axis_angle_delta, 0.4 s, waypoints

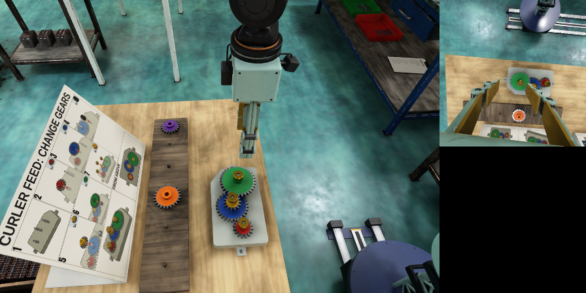R 722 -266 201, 1 0 -100, 5 100 0, 80. Base. Camera 808 171 719, -3 -62 -78, -100 6 -1

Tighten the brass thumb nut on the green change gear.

position: -2.2 -5.5 2.8; rotation: -0.05 1.00 0.02 0.5
base: 0.0 0.0 0.0
